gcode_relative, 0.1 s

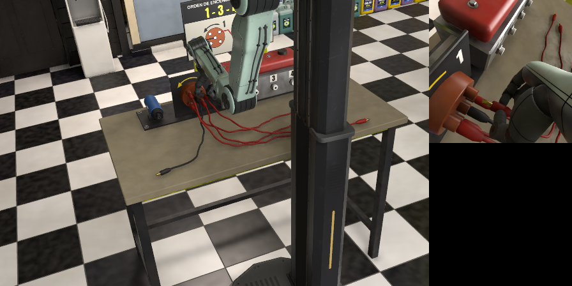R 156 -534 126, 43 -13 -89, -90 -10 -42, 3, tips 23 41 128, 24 71 130, 8 54 76, -13 52 67. Base. Camera 458 1224 1074, -15 -82 -55, -97 24 -9

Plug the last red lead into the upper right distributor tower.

G91 G1 X0.0 Y0.0 Z0.0 A0.0 B0.0 C0.0 S0.0
